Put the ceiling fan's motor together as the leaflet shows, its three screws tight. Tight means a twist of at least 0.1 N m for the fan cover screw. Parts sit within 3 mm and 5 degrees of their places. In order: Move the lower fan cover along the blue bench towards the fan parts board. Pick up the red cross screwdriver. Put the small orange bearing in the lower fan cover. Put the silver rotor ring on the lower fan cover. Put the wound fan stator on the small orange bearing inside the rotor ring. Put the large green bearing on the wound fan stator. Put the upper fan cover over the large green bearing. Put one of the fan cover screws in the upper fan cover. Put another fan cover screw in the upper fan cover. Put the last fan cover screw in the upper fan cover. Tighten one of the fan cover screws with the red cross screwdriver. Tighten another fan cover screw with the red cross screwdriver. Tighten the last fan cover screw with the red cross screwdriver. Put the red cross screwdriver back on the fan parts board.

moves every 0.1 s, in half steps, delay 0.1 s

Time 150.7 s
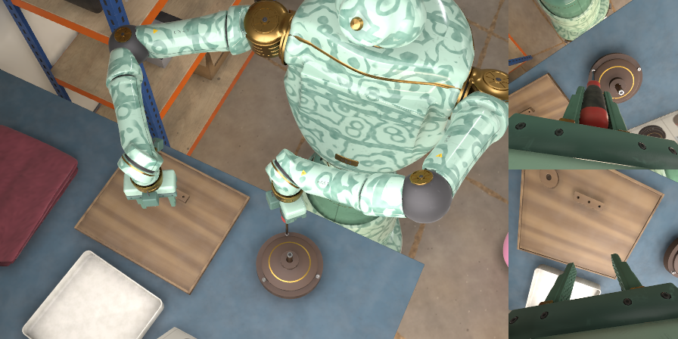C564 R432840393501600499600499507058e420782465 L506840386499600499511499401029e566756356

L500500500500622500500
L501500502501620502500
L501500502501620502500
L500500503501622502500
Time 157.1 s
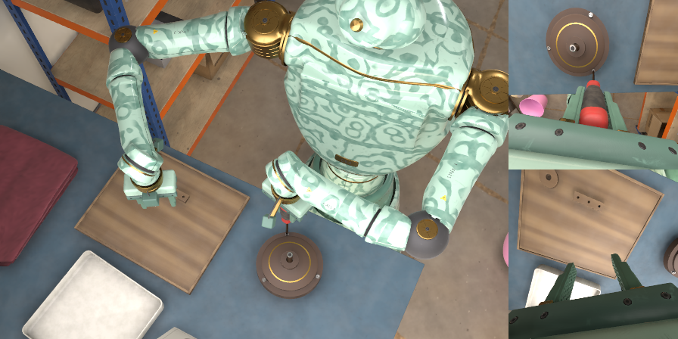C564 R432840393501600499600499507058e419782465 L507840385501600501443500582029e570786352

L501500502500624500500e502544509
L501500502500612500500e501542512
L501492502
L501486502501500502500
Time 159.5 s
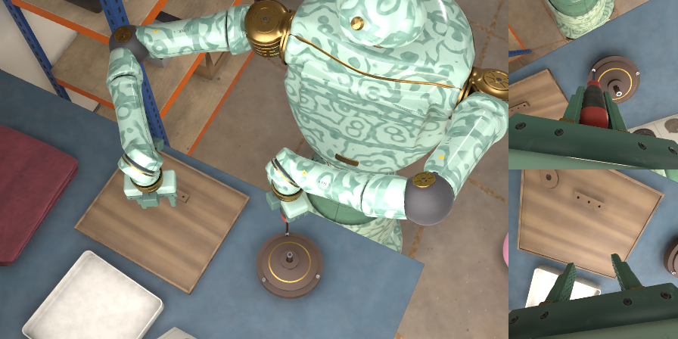C564 R432840393501600499600499507058e420782465 L506838386500600499569499428029e565749359

L503498500500380500500
L502498499500388500500e490470523
L501498502500428500500e497488510
hold
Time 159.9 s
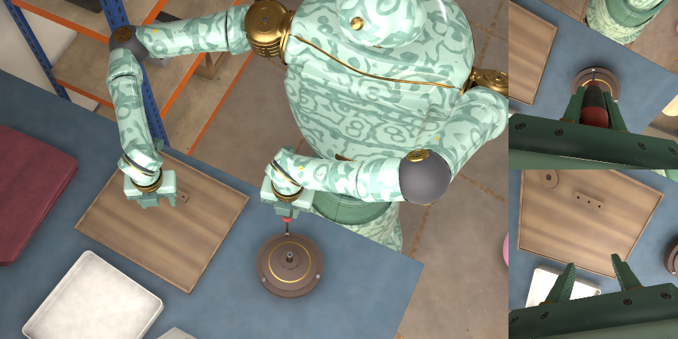C564 R432840393501600499600499507058e420782465 L506838385501600499600499490029e563743363

hold
hold
hold
hold
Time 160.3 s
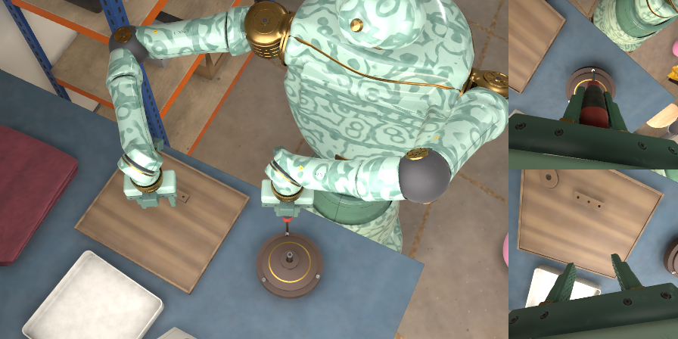C564 R432840393501600499600499507058e419782465 L506838385501600499600499494029e563743363

hold
L502500499
L500508500
L500514500498508501500
L501510502500548500500
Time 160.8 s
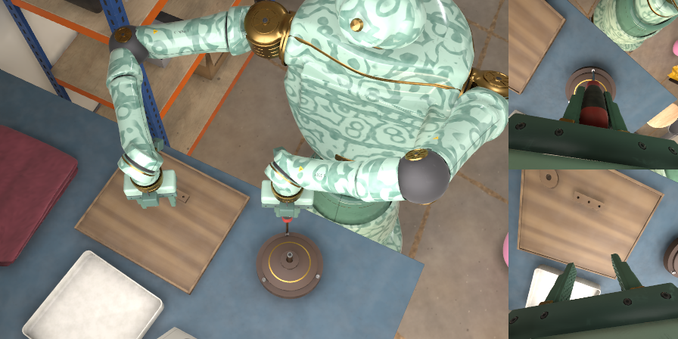C564 R432840393501600499600499507058e419782465 L506840385501600498599499488029e562744363

L501502502500594500500
L500500500500618500500
L502500499502622499500
L502500499502622499500
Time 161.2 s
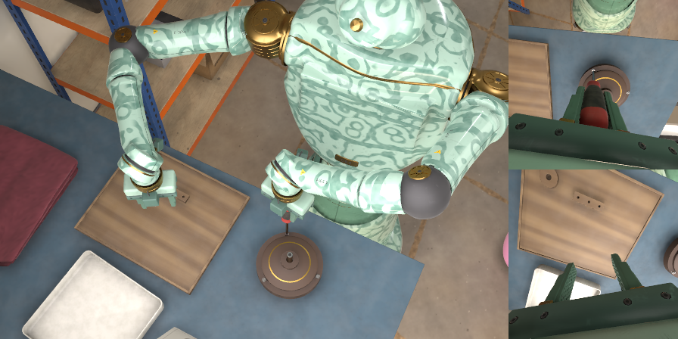C564 R432840393501600499600499507058e419782465 L506840386499600499557499418029e565753357

L500500500500622500500
L501500502500624500500
L501500502500622500500
L501500502500622500500
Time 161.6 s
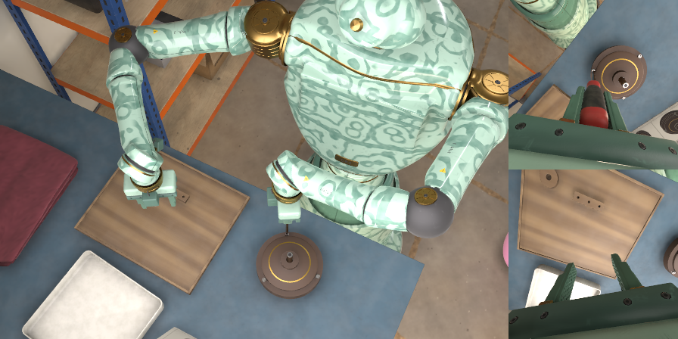C564 R432840393501600499600499507058e419782465 L506840386499600499483499402029e568763353

L501500502500622500500
L500500500500624500500
L500500500500624500500
L500500500500624500500
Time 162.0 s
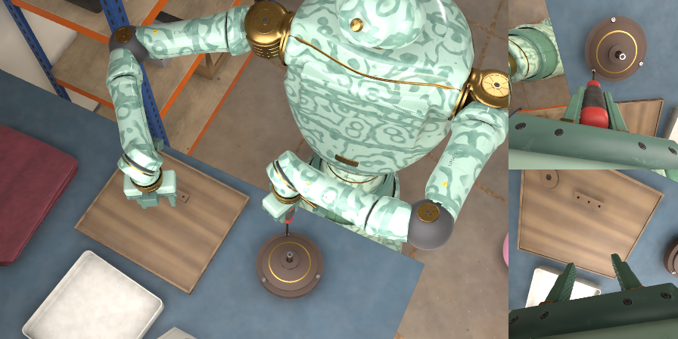C564 R432840393501600499600499507058e419782465 L507840386499600501412500452029e569772351

L503500500501624502500
L503500500501622502500
L503500500498622501500
L500500500500624500500
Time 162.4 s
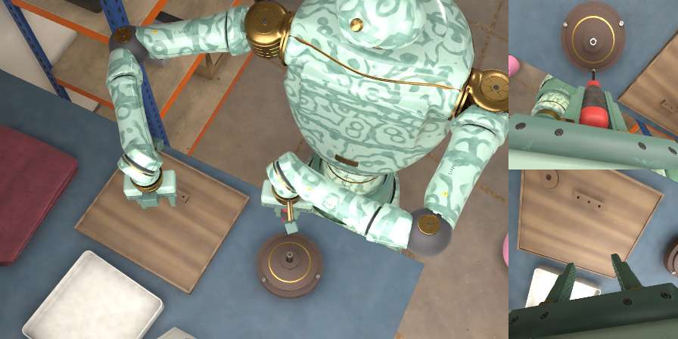C564 R432840393501600499600499507058e419782465 L507840385500600501408500539029e570781351

L500500500500622500500e502546506
L500500500500622500500
L502500499501622502500
L502500499501622502500
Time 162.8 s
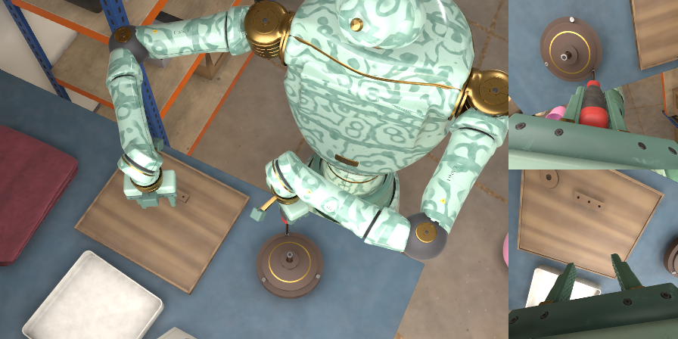C564 R432840393501600499600499507058e419782465 L507840385502600501473500596029e571789352

L500498500500614500500
L498492501
L498486501500500500500
L501486502500440503500e501478494
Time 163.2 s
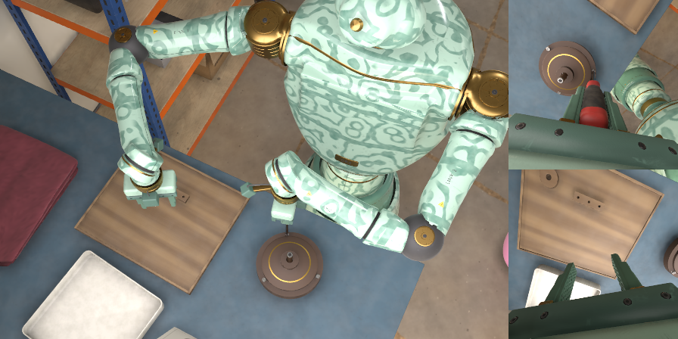C564 R432840393501600499600499507058e419782465 L506839384502600500518499598029e570792353

L501494502500400500500e501470492
L501498502500384500500
L501498502500380500500
R500498500 L501498502500380500500
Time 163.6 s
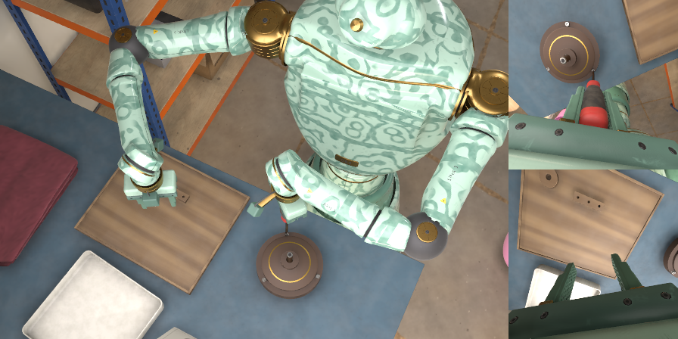C564 R432840393501600499600499507058e419782465 L507838385501600501443500582029e570784352

L501498502500380500500
L500498500500380500500
L500498500500380500500e499464498
L500498500500380500500
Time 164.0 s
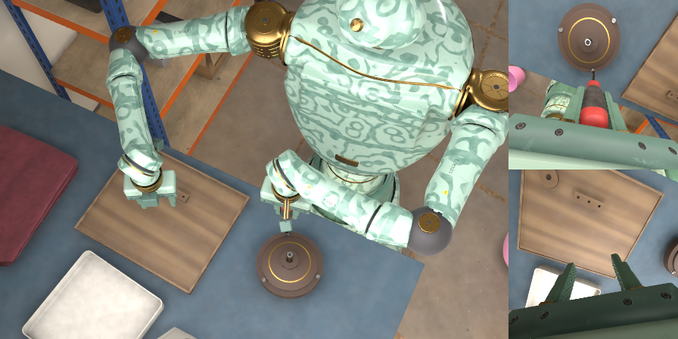C564 R432840393501600499600499507058e419782465 L507838386500600501400500498029e570775351

L500498500500380500500
L500498500500380500500
L501498502500380500500
L501498502500380500500
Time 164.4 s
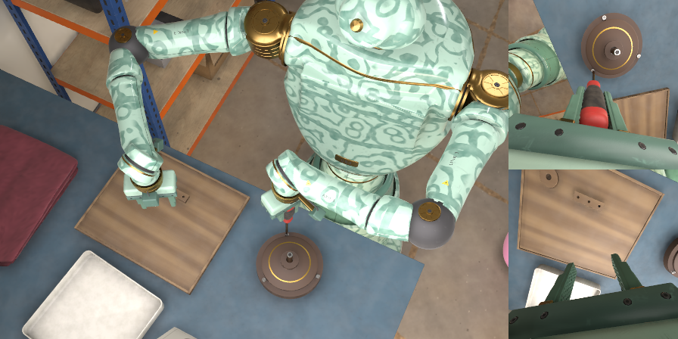C564 R432840393501600499600499507058e419782465 L507838386499600500430499429029e569766352

L500498500500380500500
L499498498500380500500
L500498500500380500500
L500498500500380500500
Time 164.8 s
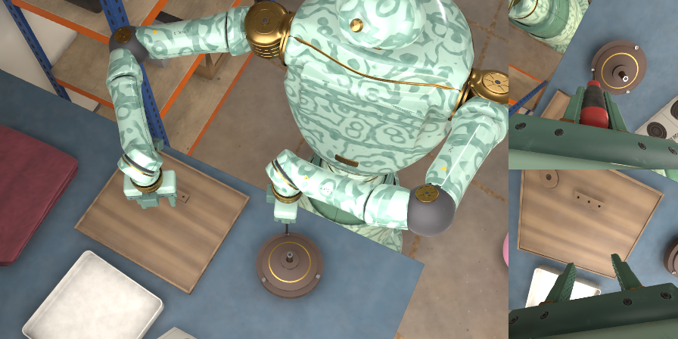C564 R432840393501600499600499507058e419782465 L506838386499600499510499400029e567757355

L500498500500380500500
L501498502500380500500
L501498502500388500500
L501498502500428500500
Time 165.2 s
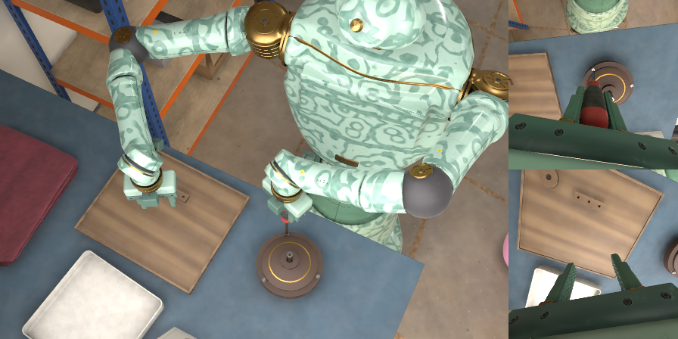C564 R432840393501600499600499507058e419782465 L506838385500600499582499442029e564747361

hold
hold
hold
L500498500498500501500
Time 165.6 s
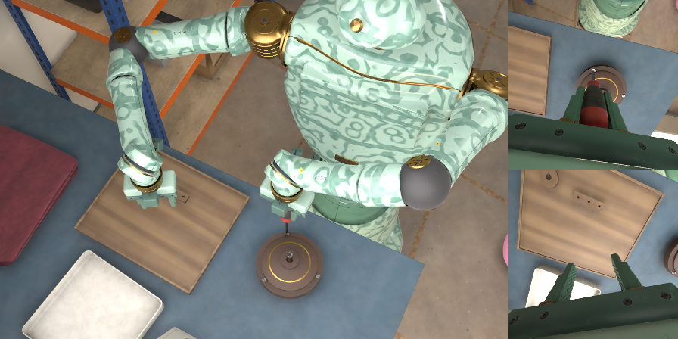C564 R432840393501600499600499507058e419782465 L506838385500600499588499453029e563746361

L501498502498492501500
L501498502500450500500
L501498502500414500500e492480516
L502498499500434500500
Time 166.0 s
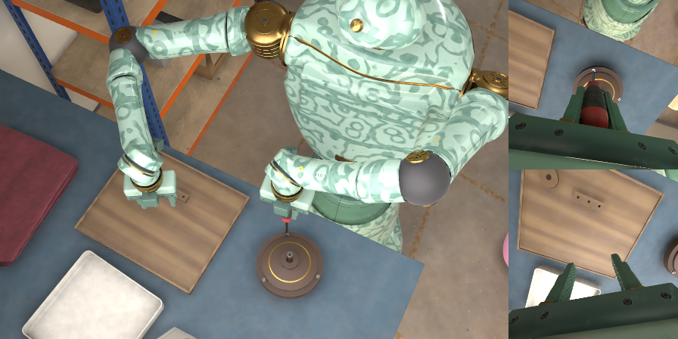C564 R432840393501600499600499507058e419782465 L506838385501600498599499484029e562743364

L503498500500474500500
hold
hold
L501508502
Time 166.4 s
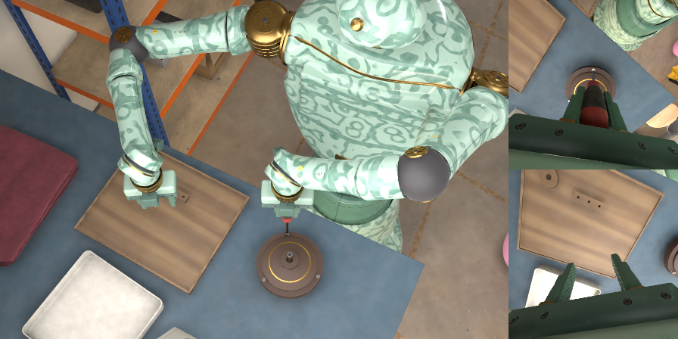C564 R432840393501600499600499507058e420782465 L506838385501600499600499495029e562743364

L501514502500508500500
L501510502500550500500
L500502500500596500500
L501500502500618500500
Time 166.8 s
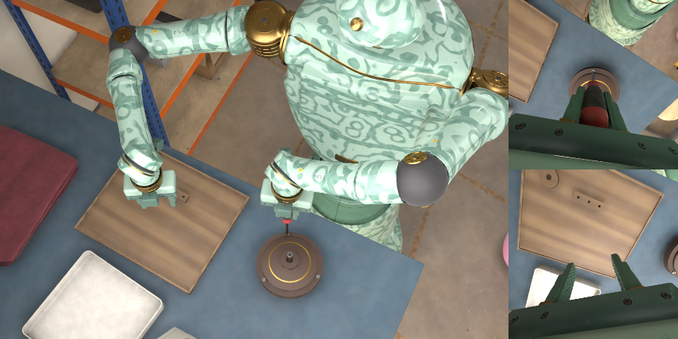C564 R432840393501600499600499507058e420782465 L506840385500600498592499461029e563747361

L500500500503622500500
L500500500502622499500
L500502500500622500500
L501502502500624500500
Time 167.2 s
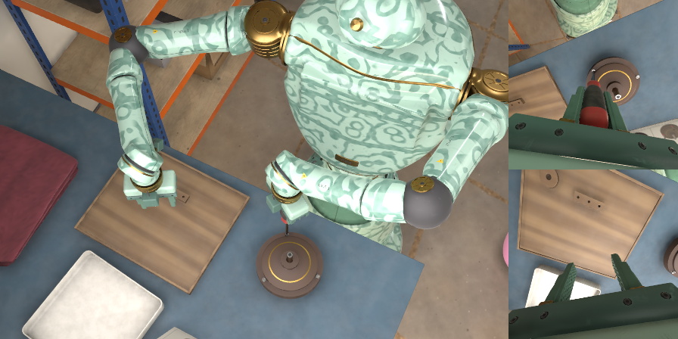C564 R432840393501600499600499507058e419782465 L506840386499600499527499404029e566758355

L501502502500622500500
L500502500500624500500
L501502502501622502500
L503502500501622502500
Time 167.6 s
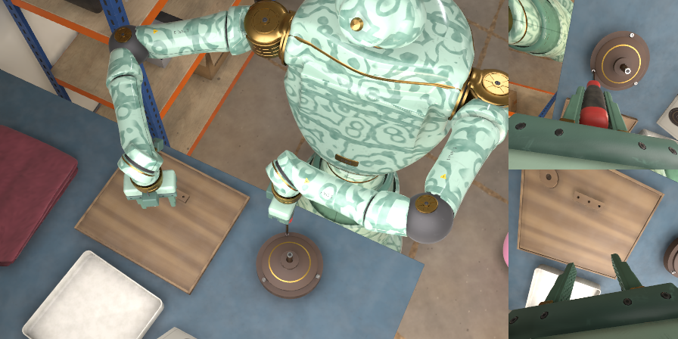C564 R432840393501600499600499507058e420782465 L507840386499600500433499426029e568767352

L503502500500622500500
L500502500500624500500
L501502502500624500500
L503502500500622500500
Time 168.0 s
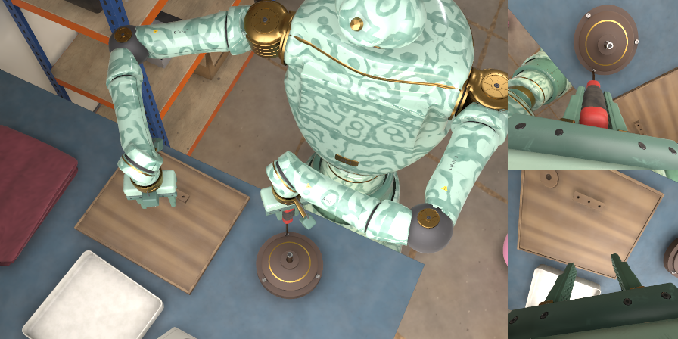C564 R432840393501600499600499507058e420782465 L507840386500600501400500496029e570776351

L503502500501622502500
L502502499500622500500
L500502500500622500500
L500502500500622500500e500546507
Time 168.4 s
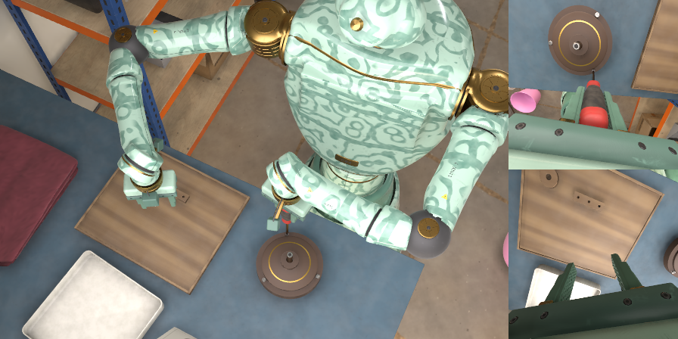C564 R432840393501600499600499507058e420782465 L507840385501600502434500575029e571784352

L500500500500624500500e502548509
L500502500501624502500
L500500500501612502500
L501494502
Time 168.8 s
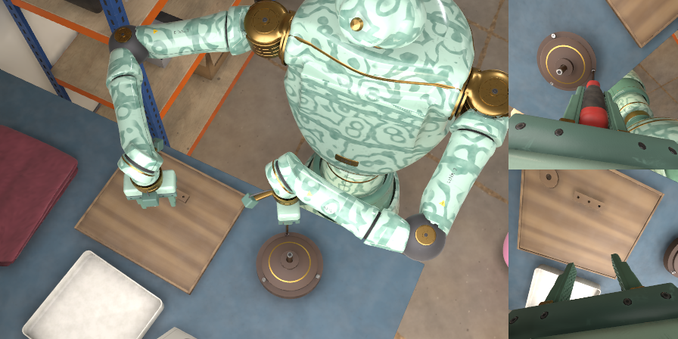C564 R432840393501600499600499507058e420782465 L507840384502600501515499599029e571793353

L500486503498500501500
L501488502498440501500
L501494502500402500500
L501498502500384500500
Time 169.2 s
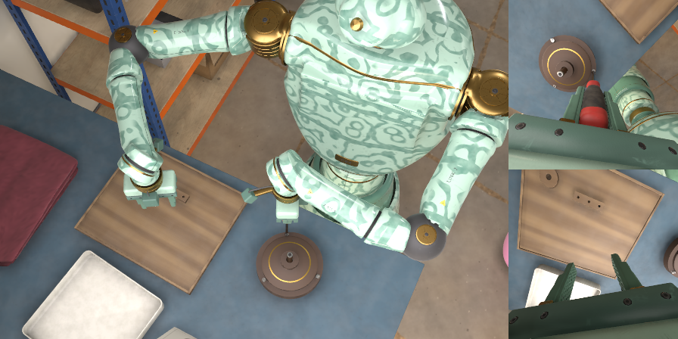C564 R432840393501600499600499507058e420782465 L507839385501600500483500599029e571788352

L501498502500380500500e500464493
L501496502500380500500
L501496502501380502500
L501496502500380500500
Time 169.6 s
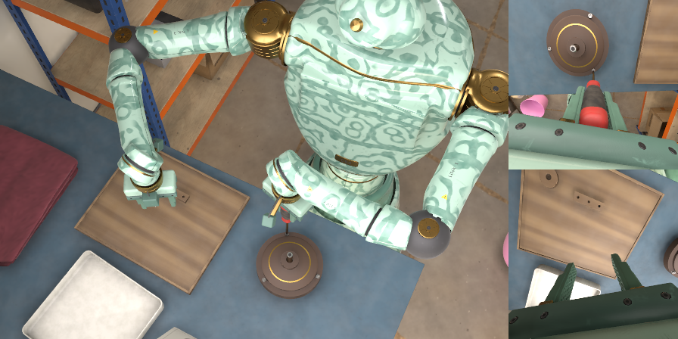C564 R432840393501600499600499507058e419782465 L507838385500600501414499550029e570779351

L501498502500380500500
L498498501500380500500
L498498501500378500500
L500498500500378500500
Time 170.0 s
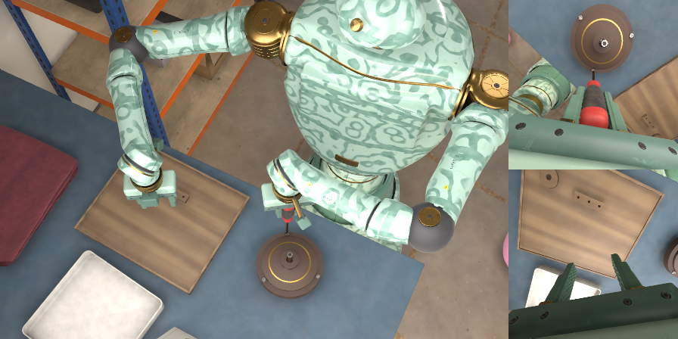C564 R432840393501600499600499507058e419782465 L507838386499600500411499455029e569770351

L501498502500380500500
L501498502501380502500e493464508
L500496500500380500500
L500498497500380500500
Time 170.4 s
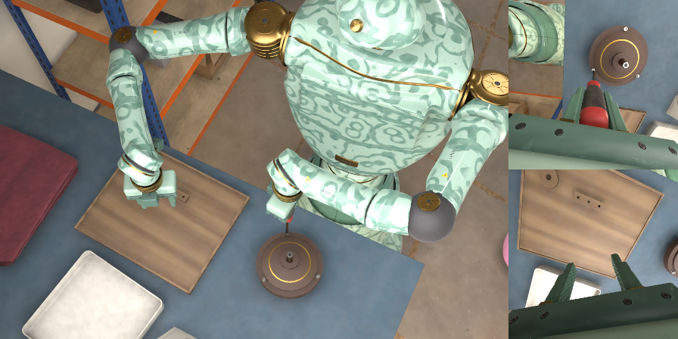C564 R432840393501600499600499507058e419783465 L507839386499600499467499406029e568761353

L500496500500380500500
L501498502500380500500
L501498502500380500500
L500500500501380502500
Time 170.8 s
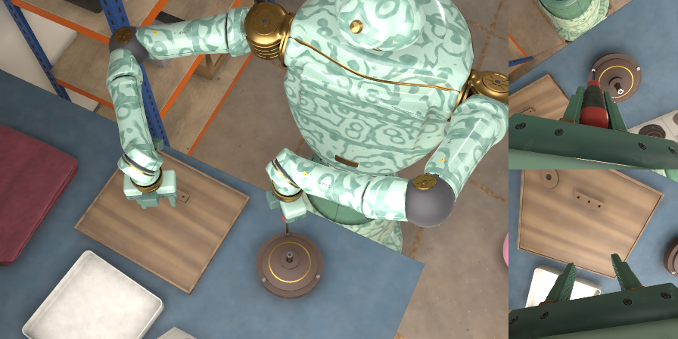C564 R432840393501600499600499507058e419783465 L506838386500600499561499420029e565751358

L502498499501380502500
L502498499500380500500
L502498499500388500500e489472521
L500498500500428500500e495492506
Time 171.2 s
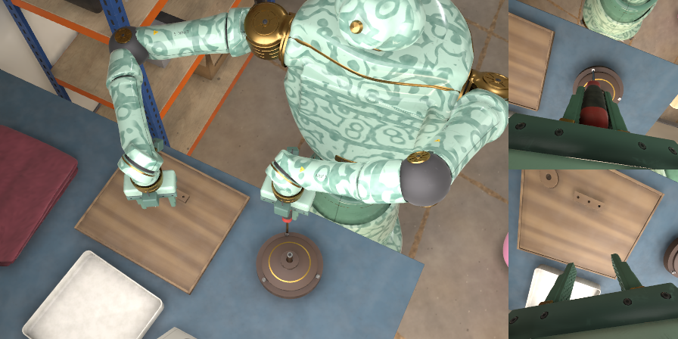C564 R432840393501600499600499507058e419782465 L506838385501600499599499483029e563743363

Le500502497
hold
hold
hold
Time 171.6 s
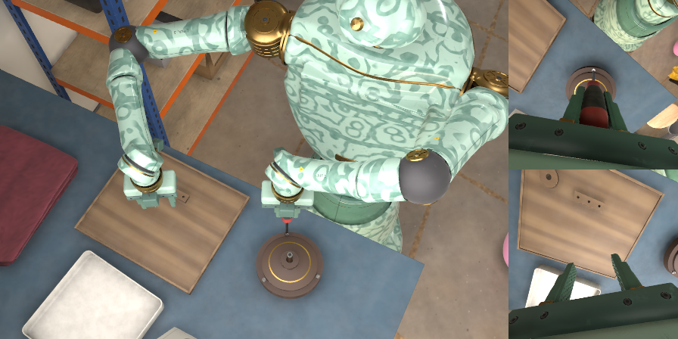C564 R432840393501600499600499507058e420782465 L506838385501600499600499494029e563743363

hold
L501498502
hold
L501498502
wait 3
L503508500
L502516499500508500500
L500512500500548500500
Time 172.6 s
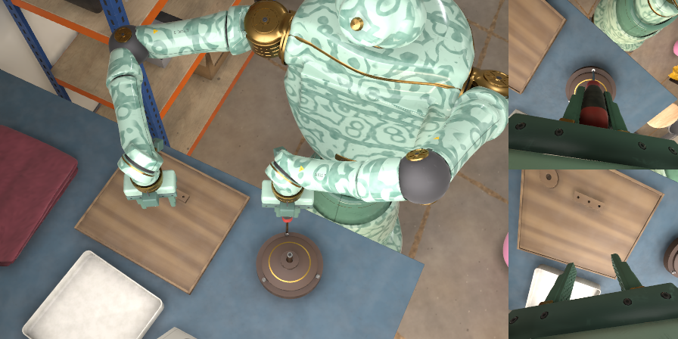C564 R432840393501600499600499507058e420782465 L506839385501600499600499494029e562745363

L498504501500594500500
L501500502500618500500
L501500502500622500500
L501500502500624500500
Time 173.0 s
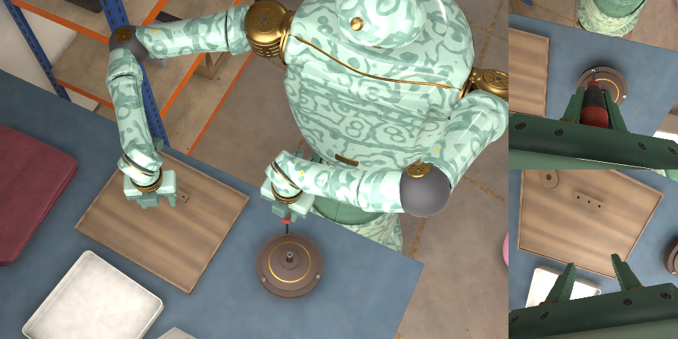C564 R432840393501600499600499507058e420782465 L506840386500600498575499433029e565753357

L500500500500624500500
L502500499502622499500
L502500499500622500500
L503500500500624500500
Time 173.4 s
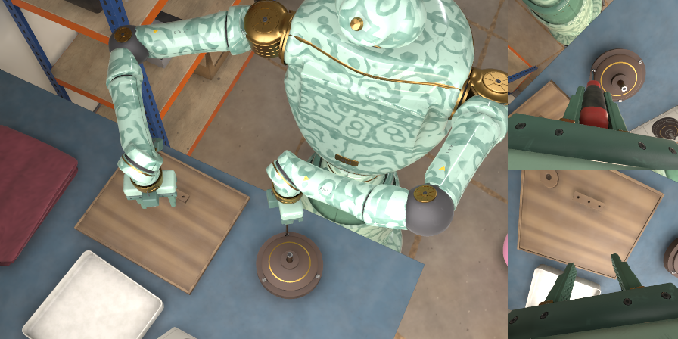C564 R432840393501600499600499507058e420782465 L506840386499600500494500400029e568763353

L503500500500624500500
L503500500500624500500
L501500502499622498500
L501500502497622500500
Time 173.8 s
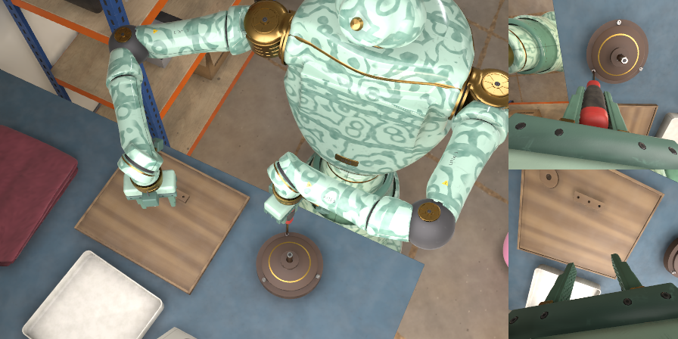C564 R432840393501600499600499507058e420782465 L507840386499600501418499443029e570772351

L503500500500622500500
L502500499500624500500
L502500499500624500500
L503500500500622500500e502546503
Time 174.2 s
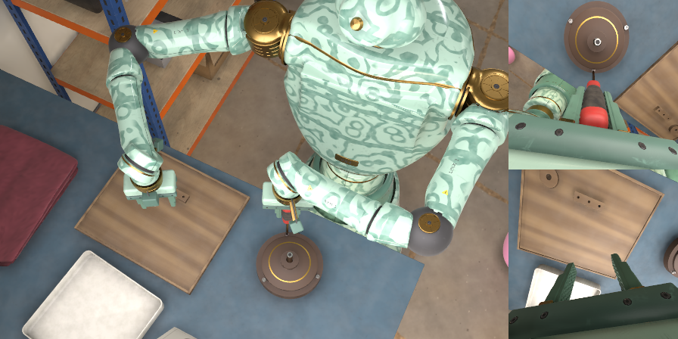C564 R432840393501600499600499507058e420782465 L507840385500600502404499529029e571780351

L503500500500622500500
L503500500500624500500
L502500499500624500500
L500500500500622500500
